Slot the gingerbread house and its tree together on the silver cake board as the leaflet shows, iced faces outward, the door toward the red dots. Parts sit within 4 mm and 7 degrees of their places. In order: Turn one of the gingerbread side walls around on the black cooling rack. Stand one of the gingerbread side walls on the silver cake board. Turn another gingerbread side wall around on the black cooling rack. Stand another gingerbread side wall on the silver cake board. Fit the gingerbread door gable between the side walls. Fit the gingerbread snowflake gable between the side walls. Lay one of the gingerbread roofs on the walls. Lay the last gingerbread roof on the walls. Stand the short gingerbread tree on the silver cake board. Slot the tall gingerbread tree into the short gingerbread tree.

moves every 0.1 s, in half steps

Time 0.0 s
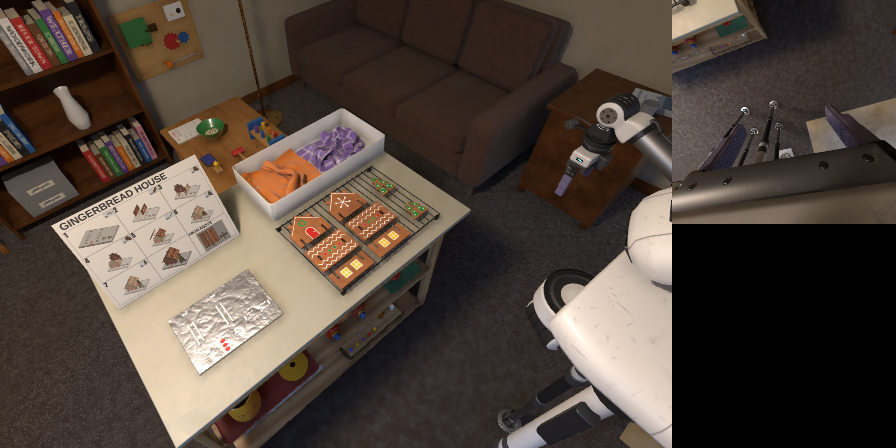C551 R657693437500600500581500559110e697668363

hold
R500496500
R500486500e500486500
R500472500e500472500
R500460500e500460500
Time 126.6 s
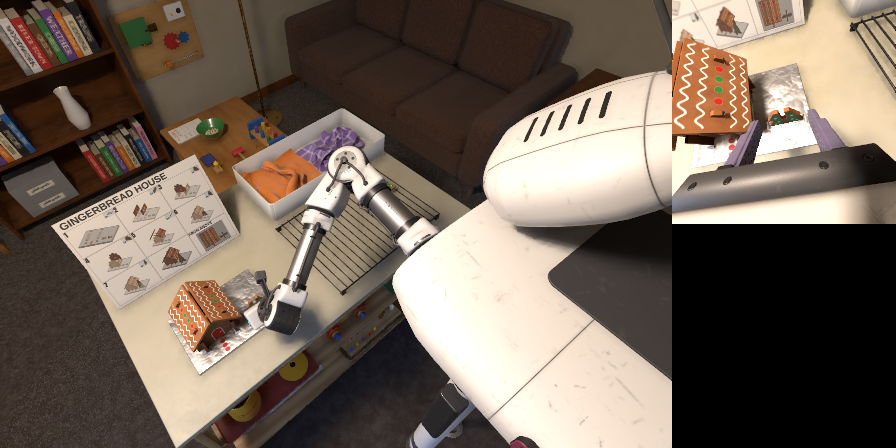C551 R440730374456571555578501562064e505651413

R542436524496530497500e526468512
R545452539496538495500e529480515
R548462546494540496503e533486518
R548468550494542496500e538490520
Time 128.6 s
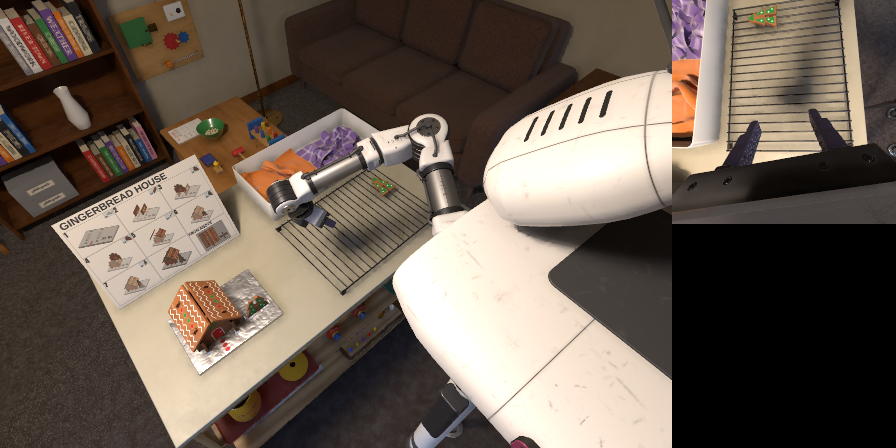C551 R486713431535585540576500435067e550641426

R540506565497540504500e535506503
R539510563497540504500e528488498
R538512562495540504500e522484496
R541514563497540504500e523496498
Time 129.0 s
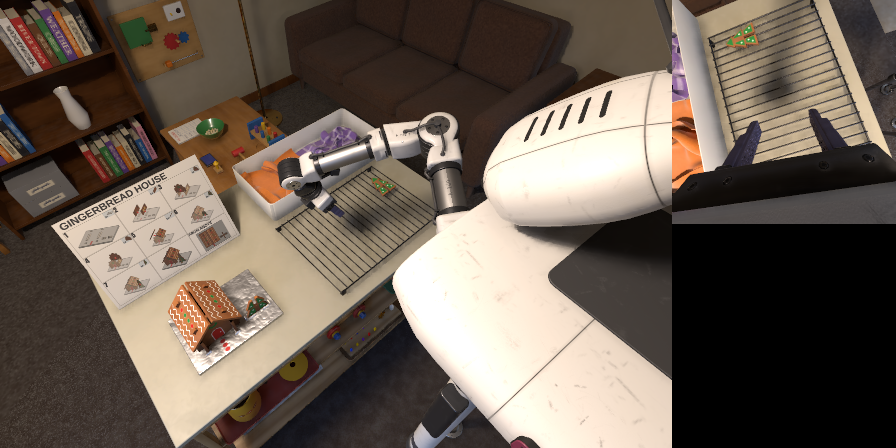C551 R493715443542587527554500416067e556640426

R541514563498538505500e526512503
R543518562498538505500e524520504
R541516563498540505500
R540518561498540505500
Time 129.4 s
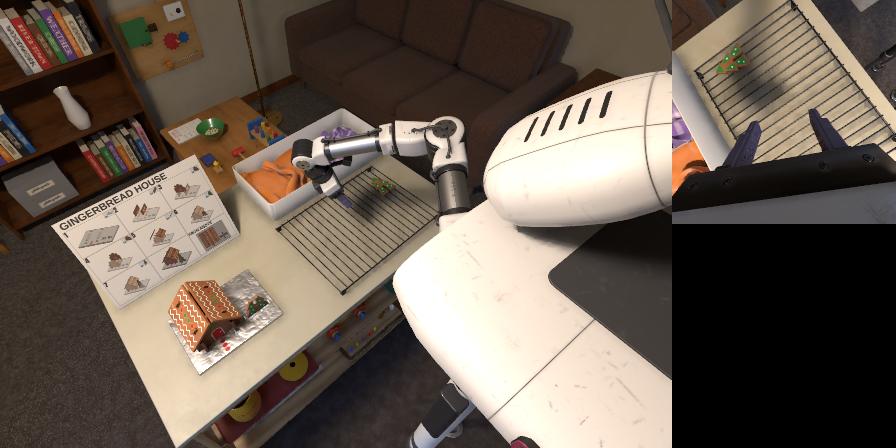C551 R502718456545588513529500404067e560644427

R540518561500540504500
R539520559500538504500
R538520557500540504500e506520504
R535520556500540504500
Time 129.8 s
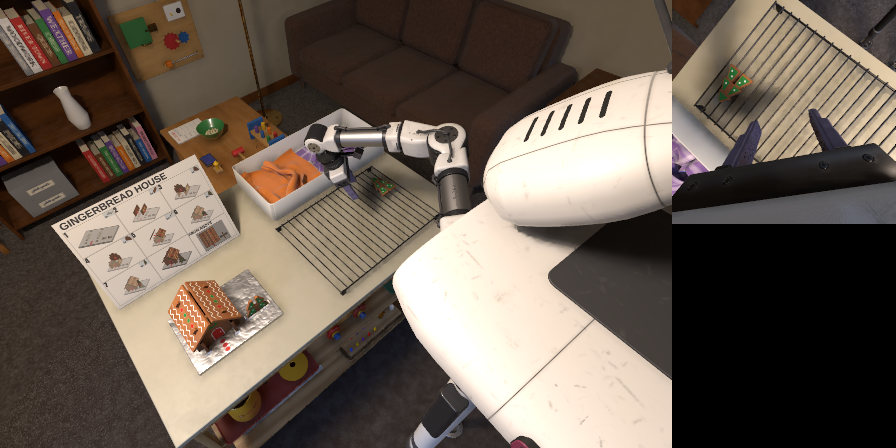C551 R510722468544590500501500400067e563649427

R535520554503540505500
R536522552503538505500
R538524553503538505500
R538524553500540504500
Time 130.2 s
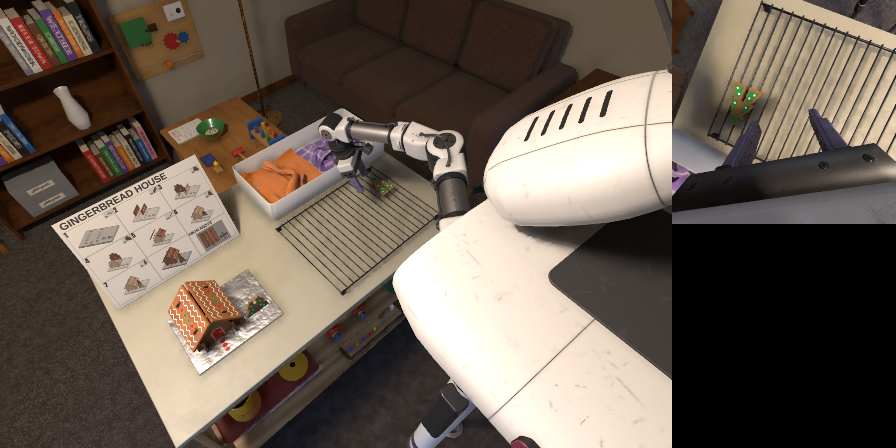C551 R517727478539591489474500403067e563655428

R537522551502540504500
R537522549502540504500e486522502
R536524547504538505500
R537526546504538505500
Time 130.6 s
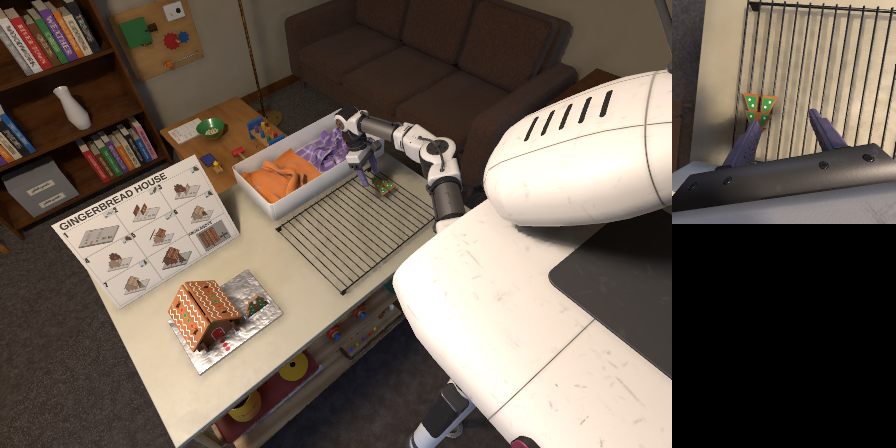C551 R525731488532593480448500414067e560660429

R538528544504540503500
R537532545504540503500
R530536541504536503500
R521542530504526503500
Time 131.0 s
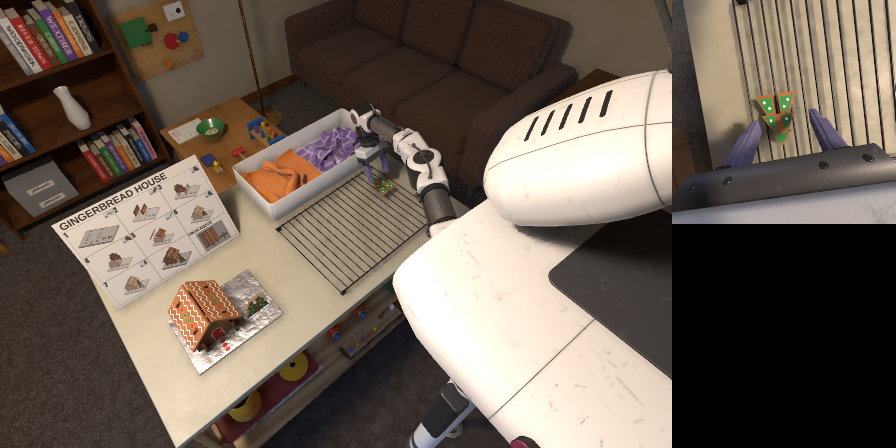C551 R532738497524594474427500431067e553668429

R510542517503514501500
R504528509
hold
hold
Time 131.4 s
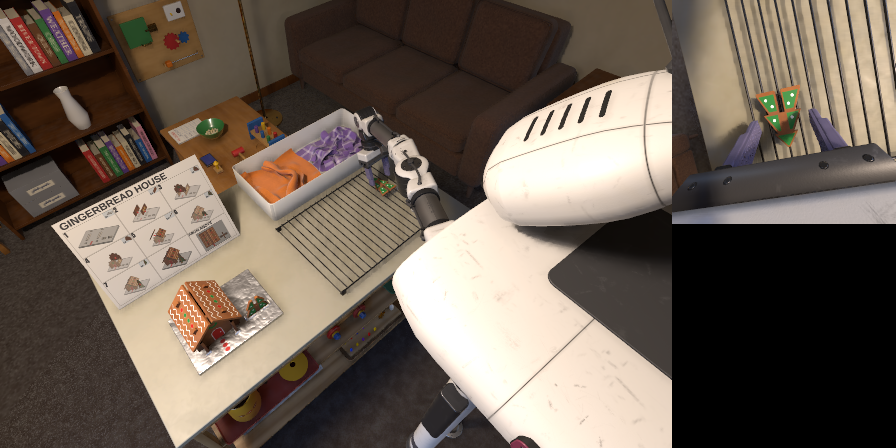C551 R533743498523594474425500434067e546673428

R500500500500500500500
hold
hold
hold
R505512497
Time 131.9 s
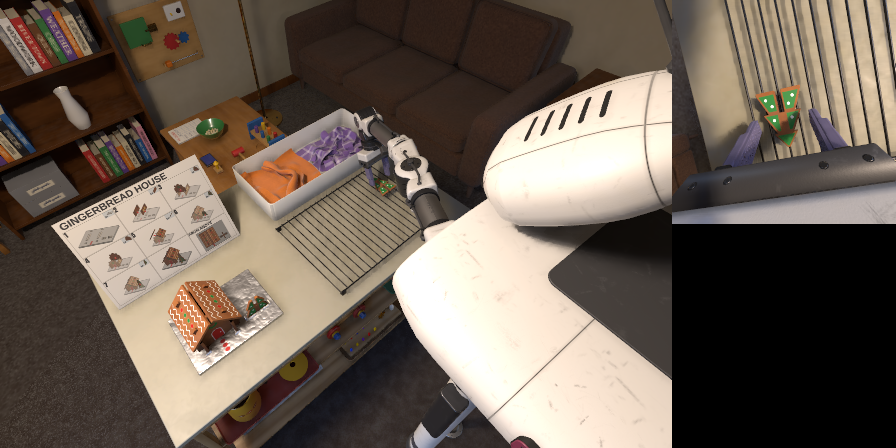C551 R533743498523594474425500434067e545673428

R510526493
R512534492
R508530494
R506526495
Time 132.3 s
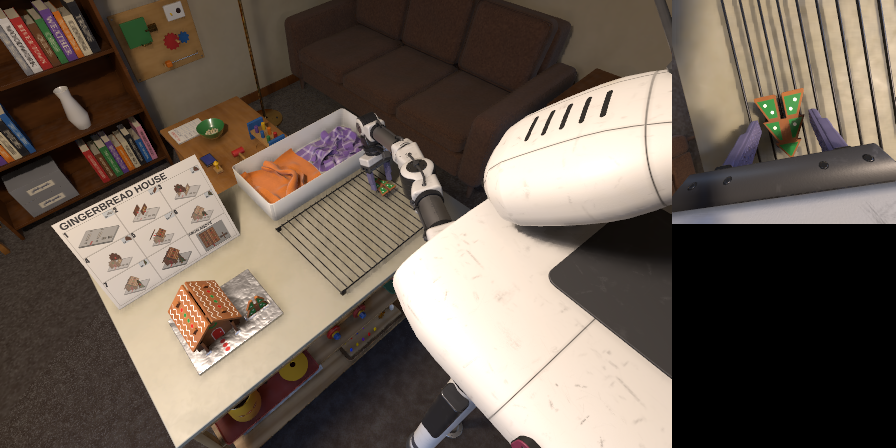C551 R535748497523594474425500434067e549675428

R507522497
R505514497
hold
hold
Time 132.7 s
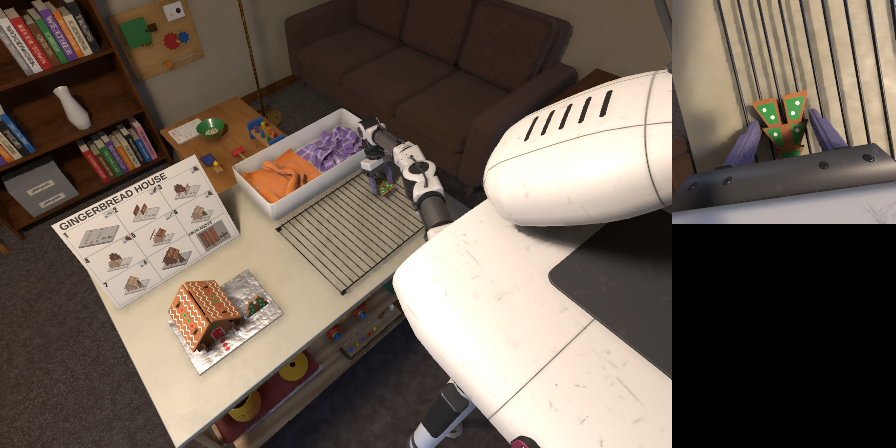C551 R536751496523594474425500434067e551677428

R500500500500500500489
hold
hold
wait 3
R500496500
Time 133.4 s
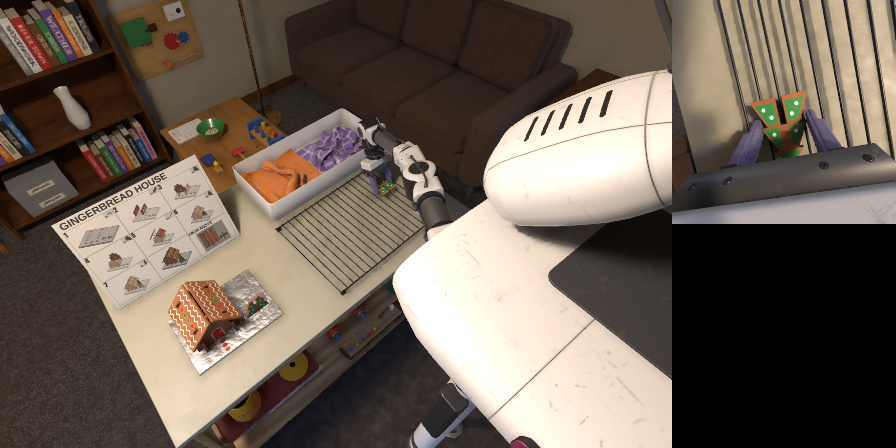C551 R536751496523594474425500434059e551677428

R500478500
R500460500
R502450499e528462502
R501454497
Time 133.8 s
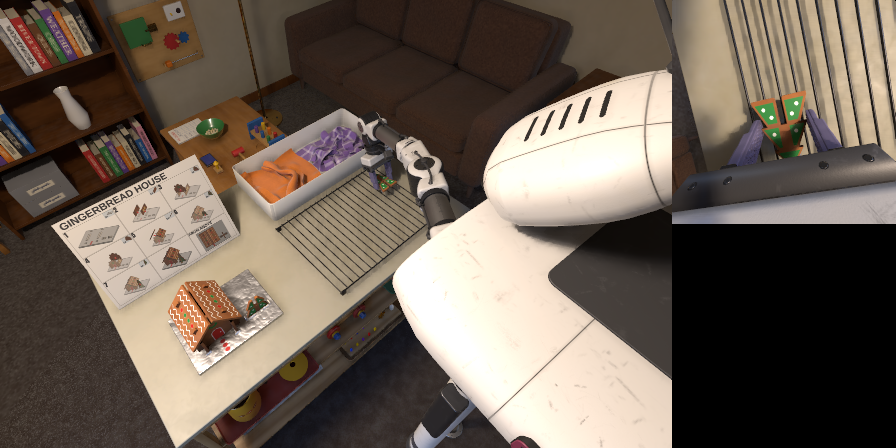C551 R536745496523594474425500434059e554672428

R501472497
hold
hold
R500500500
hold
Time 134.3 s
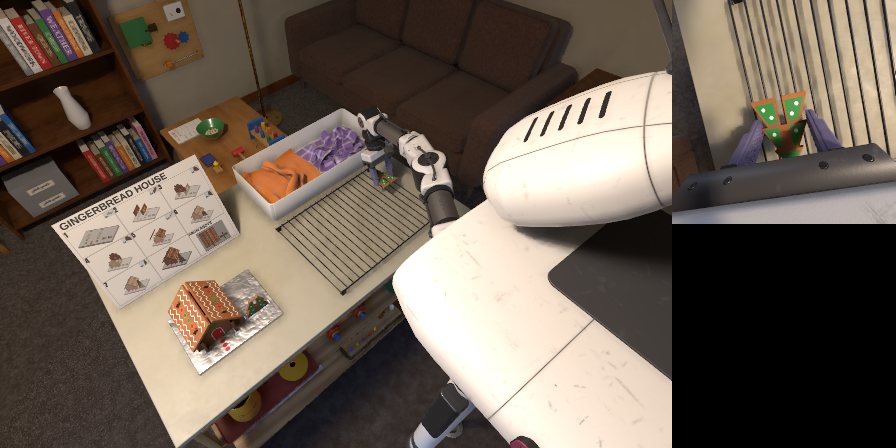C551 R536741496523594474425500434059e556670429

R488500497504494503500
R466498494508480507500
R442498485510468513500
R426498475513460518500
